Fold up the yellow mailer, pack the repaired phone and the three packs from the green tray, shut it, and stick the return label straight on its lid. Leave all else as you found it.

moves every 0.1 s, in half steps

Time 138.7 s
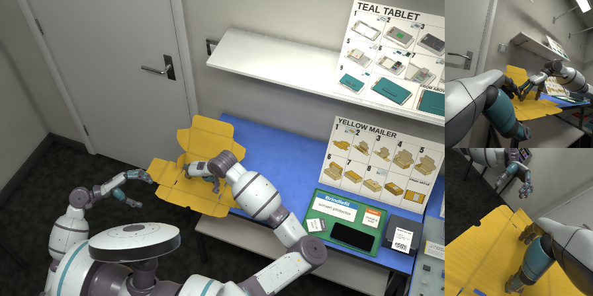C553 R461917524506597523407497536105t521495653i530621654m506620655e556901429 L400911505586550486457556429086t521495653i530390655m506389655e312957403

R507502522467502511500
R509502524467502511500
R505506518475500507500 L500502500500500500500
R503510508486500504500
R501514498
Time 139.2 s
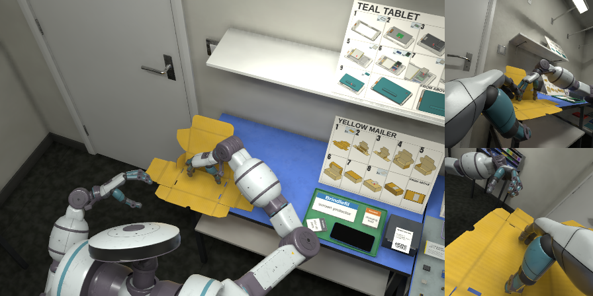C553 R462919528499600500407499537105t521495653i530621654m506620655e551900435 L400911505586550487456556430086t521495653i530390655m506389655e312958403

R501516498
R502518501
R500518503
R499516502
hold
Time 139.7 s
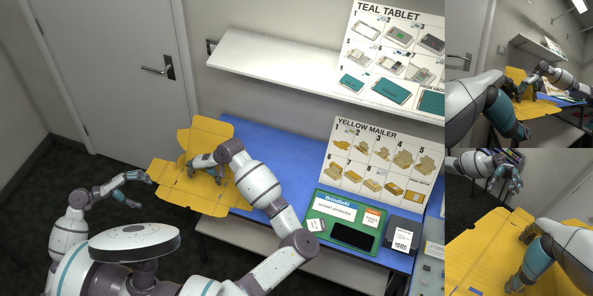C553 R462921527499600501407498538105t521495653i530621654m506620654e551901435 L400911505586550487456556430086t521495653i530390655m506389655e312957403

Rm500502501
R502516501
Rt500502500
Rm499503501 L503504500503500500500
L511514491514502502500
Rm499503501 L518526479527504503500
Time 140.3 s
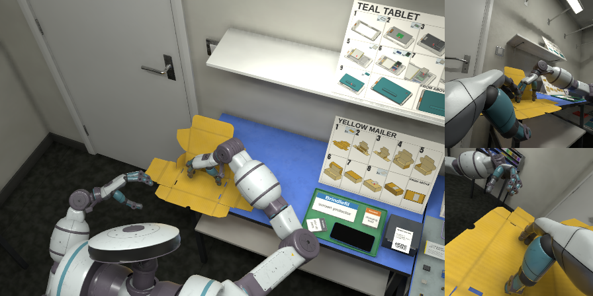C553 R462921527498600501407498538106t521494653i530621654m506620654e551901435 L401913503585551489455560434086t521495653i530390655m506389655e313958402

Rt500502501m499504501 L521532470533504502500
L521532468536504502500
Rt500502501 L521532468534504503500
L521534468534504503500
Rm499504501 L522536469534504503500
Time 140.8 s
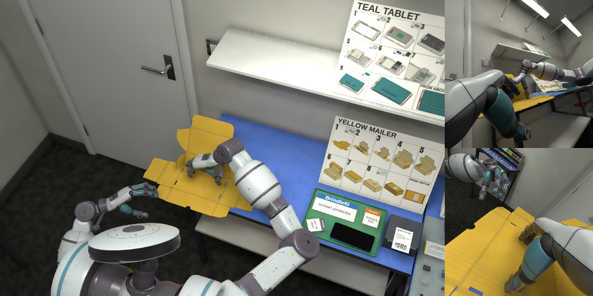C553 R462921527498600501407498538105t522495654i530621654m506620654e551901435 L406921495584554503452576456086t521495653i530390655m506389655e323964390

L524536470534504503500
Rm498505501 L522534472534506503500e544514462
Rt499502500 L519532472534506503500
L518534471534506503500
L519534472530504502500
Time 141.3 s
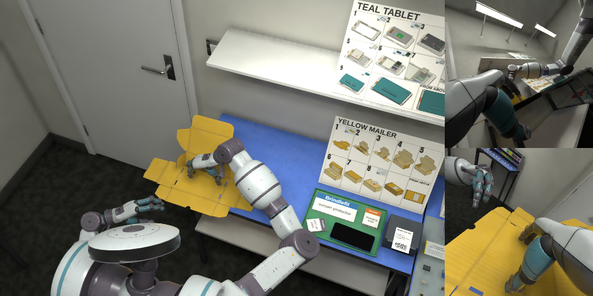C553 R462921527498600501407498537105t521495653i530621654m506620655e551901435 L411929488583554517449584483086t521495653i530390655m506389655e333967379

Rt500502500m499505500 L529538485518500500500e509498465
Rm499506500 L537544498507494498500e493494472
L541550504501492498500e498496475
L541550504500492497500e503498476
L543548503500492497500e496494480
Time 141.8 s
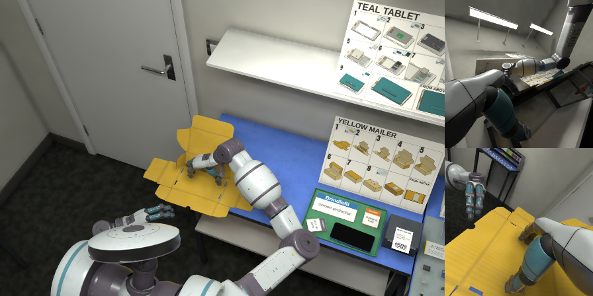C553 R462921527498600501407498538105t521495653i530621654m506621654e551901435 L421940487583551524451586486086t521495653i530390655m506389655e335967372

L539544505500492497500e488494487
L534528516
L527512529
L526500537
Rm499504501 L523500534
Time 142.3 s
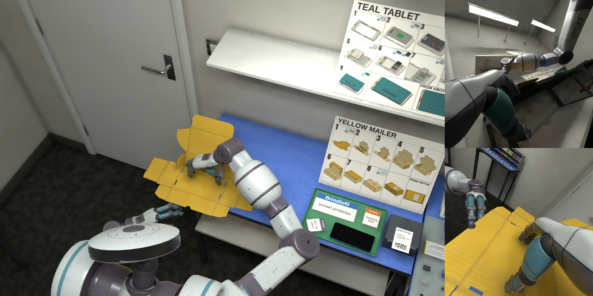C553 R462921527499600501407498538105t521495653i530621654m505621654e551901435 L429944493583550526452587485085t521495653i530390655m507390655e336967375

L516502522
Rt500502501m500504501
R500516500498500499500 Lm498499499
Rm501504501
hold
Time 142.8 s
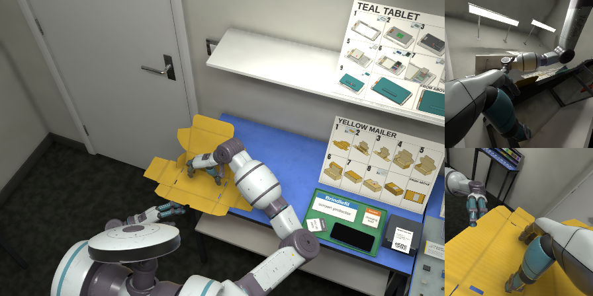C553 R462921528499600501408498538105t521496654i530621654m505622655e551901435 L430944494583549527453587485085t521495653i530390655m506391654e337968377

Rt500501500 L500494503m498498500
Rm502503500 L502486501
Rt500500499 L502478501m498497500
L500472500m499497500
L499472502
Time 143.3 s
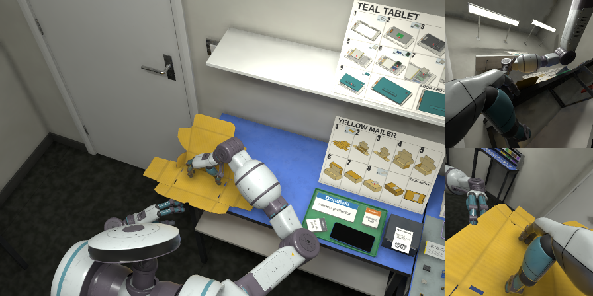C553 R462920528499600501408499538106t521495653i530621654m506622654e551901435 L430940494582550527453587485085t521495653i530390655m505391654e336968379

L497476500497500503500m500496500
Rt500501501m501501500 L499480502
L499480502499500504500
L500480503m500496500
Rm501500501 L499478504499500504500
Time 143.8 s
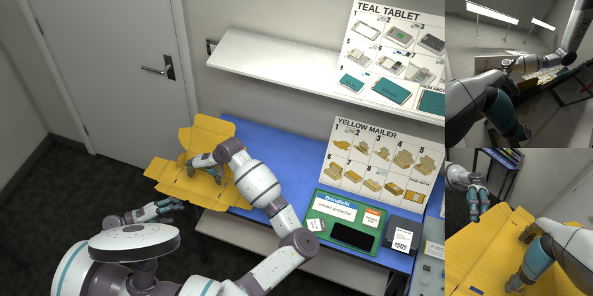C553 R462920528499600501408499538106t521495653i530621654m506623654e551901435 L430935494581552526450585484085t521495653i530390655m506390654e332967382

L500480506497500503500m500495500
Rt501500500 L499480507497500503500
Rm501499501 L502480507499500504500
L503478508498500506500
L503480508498500506500m499495500
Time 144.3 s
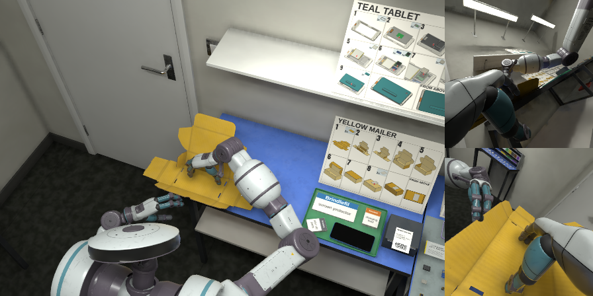C553 R462920528499600501408499538106t521495653i530621654m506622655e551901435 L430930495579556525447583483085t521495653i530390655m506390655e328966387

L502480510498500506500
Rm501499500 L502482510498500509500
L502480510496500510500
L502480513496500510500
R501520498m500498501 L502480513496500510500
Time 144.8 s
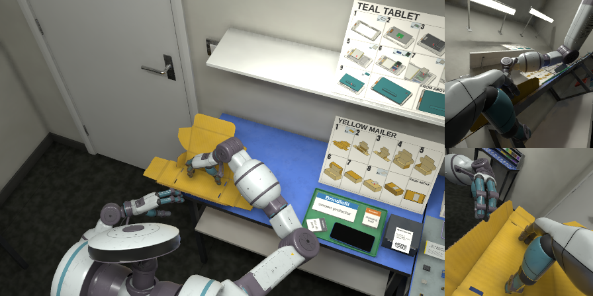C553 R462920528499600501408499538106t521495653i530621654m506622654e551901435 L430925497574562524441578481085t521495653i530390655m506390655e324964396

L505482512495500512500
L505482512495500512500
L505482515496500510500m500495499
Rt501501500m501497501 L504484517498500511500
L504486517497500513500
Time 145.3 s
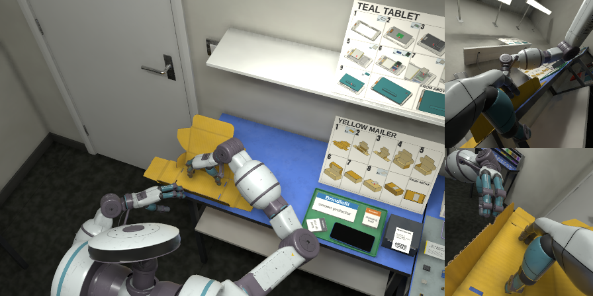C553 R462921528499600501408498538106t521495653i530621654m506622654e551901435 L430921500568570522433571479086t521495653i530390655m506388654e320961407

L504488517495498512500
Rt501502501 L505488518495498512500m499497500
L504490520495500512500
Rm501497501 L504490520495500512500m499498501
L504492520495500512500
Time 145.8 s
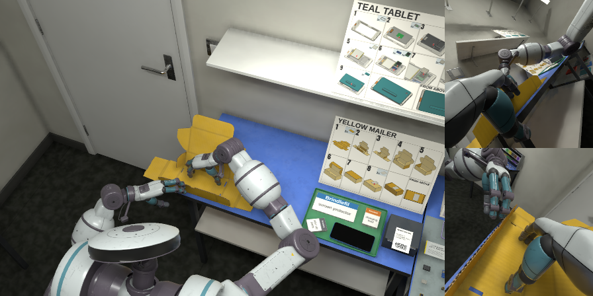C553 R462921528499600501408498538106t521495654i530621654m506622654e551901435 L431918503560577519426563476086t521495653i530390655m506388654e318958420

Rt501502500m501496501 L504492520495498514500m498499501
L504494520495498514500
L504496520495500514500
L506498521495500514500m498499500
L507498522495500514500m498500500
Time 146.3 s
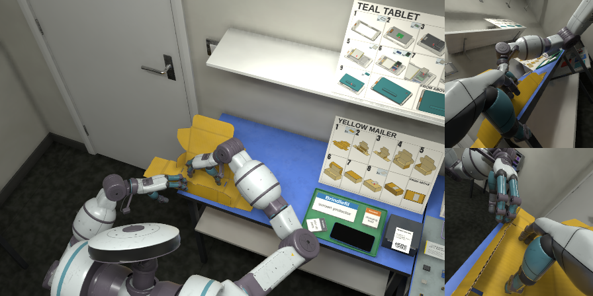C553 R462921528499600501408498538106t521495653i530621654m506622654e551901435 L432917507550585516419553475086t521495653i530390655m506388655e317953433

Rm501495501 L508500521494498516500
L507500522493498517500m499500500
L509502524493498520500m499500500
Rt501503501 L507504519494498516500
L505504512m499501500
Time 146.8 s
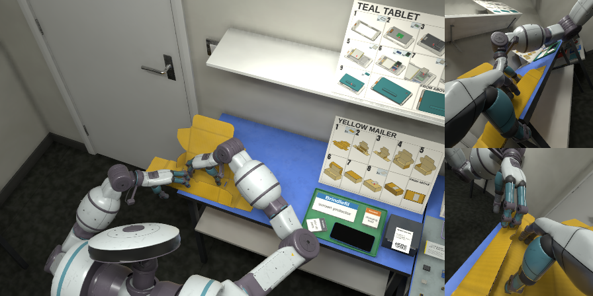C553 R462921528499600501408498538106t521495653i530621654m506622654e551901435 L433916511538592513413540472086t521495653i530390655m506388654e318947447

hold
Rm501495501 L500504503499500502500
Rm501494501
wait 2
Rt501504500 L500506506499500502500
L501508511497500503500
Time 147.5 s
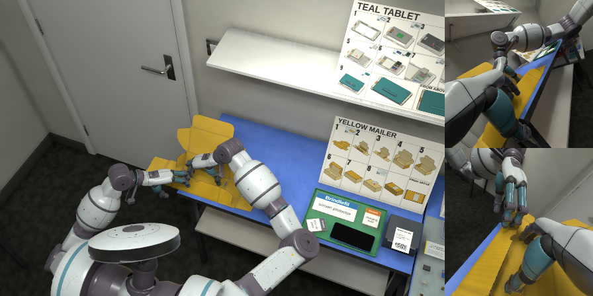C553 R462921528499600501408498538106t521495653i530621654m506621655e551901435 L433916511538592512413540472085t521495653i530390655m506389654e318946448

L501508514498502506500
L501508514
L502506513499502504500
L504508511499500504500
Rm500494501 L504508511498500506500
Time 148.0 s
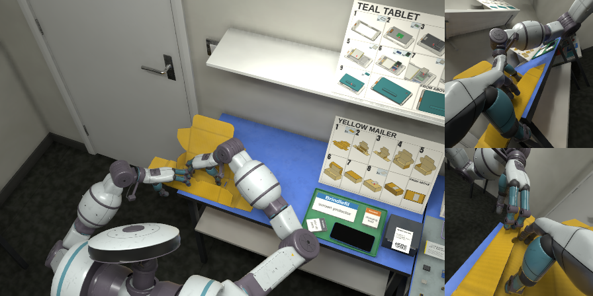C553 R462921528498600501408498538106t521495653i530621654m506621655e551901435 L433917514535593511411537474085t521495653i530390655m506390654e318944451

L504510511
L504510511
Rt501505501 L502510510497498503500m499498501
hold
L500510506m498496501
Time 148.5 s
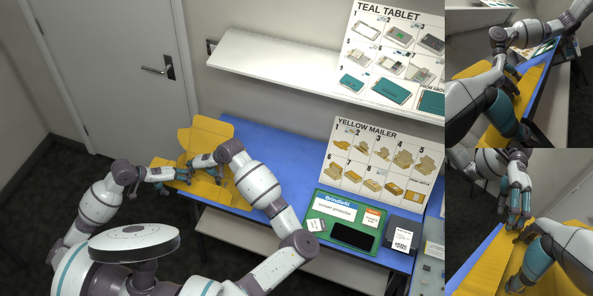C553 R462921528498600501407498538106t521495653i530621654m505621655e551901435 L434917514534594510410535474084t521495653i530390655m507392654e319944453

hold
L500510503498498499500m497496501
Rt502505501 L497504497501498493500m497496501
Rt502505502m501494500 L494500489503500487500m497495501
L492500485503500484500
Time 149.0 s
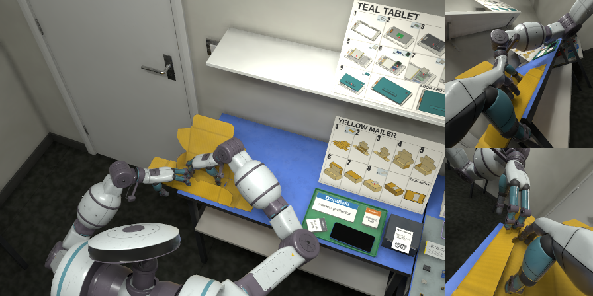C553 R462921528498600501407498538106t521495653i530621654m506621655e551901435 L433916513538592512412540474085t521495653i530390655m505389655e318945449

L492504482503500481500
L490506481504500480500e497532434
L489508479506500481500
L487514481505500483500m500499500
Rm501496501 L485518484505500483500m501500500
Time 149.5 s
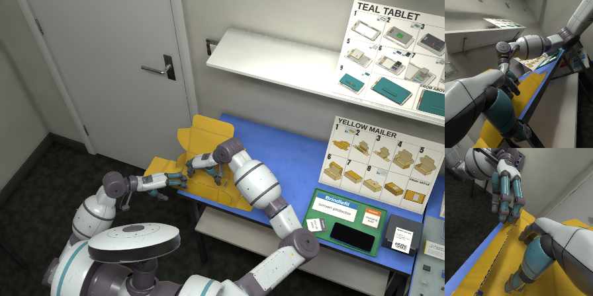C553 R462921528499600501407499538104t521495654i530621654m506620654e551901435 L431916508552584516420555476087t521495653i530390655m504386655e316952433

L483518485504500480500m501501500
L481516486504500480500m501502500
Rt501505500m500496501 L479516487505500483500
L478516489503500487500
Rt501504500m500497501 L477516490503500487500m500501500
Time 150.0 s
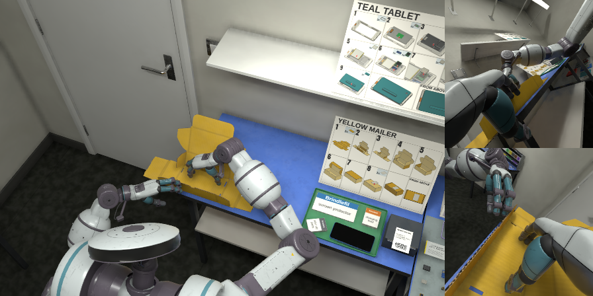C553 R462921528499600501407498538105t521495653i530621654m506620654e551901435 L426919505565574520429568479086t521495653i530390655m506388655e315957416

L474514493
L464514498499498504500
L458510503494498519500
L452510503492500525500
Rm500497501 L452510506492500525500
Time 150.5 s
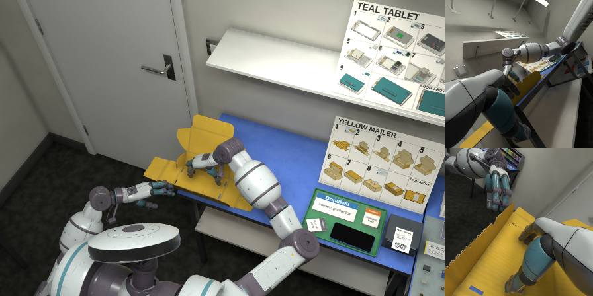C553 R462921528499600501407498538105t521495653i530621654m506620654e551901435 L417922504560578519426563477086t521495653i530390655m506389655e307953413

L449510516
L448510523e477484499
Rm500498501 L445512529
L453510526
L471506517
